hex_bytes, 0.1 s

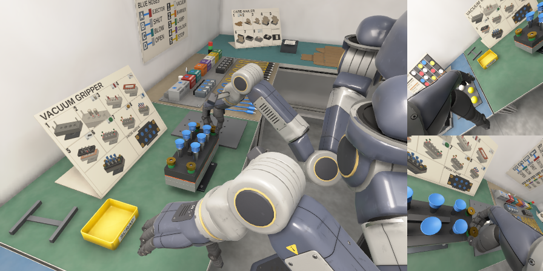R 35 476 725, 1 100 -1, -65 1 76, 18, tips 15 29 124, 24 63 126, 5 62 125, -10 40 61, -21 40 55. L -29 411 248, 0 100 0, 92 0 -40, 96, tips 15 12 123, 21 -106 124, 4 -106 125, -13 -107 122, -28 -104 102. Base. Camera 1411, 0 57 82, 100 0 0

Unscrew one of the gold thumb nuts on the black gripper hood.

80B7FB7FE806801596F75800800800800800800800800800800800800800800800800800800800800800000800800800800800800800800800800800800800800800800800800
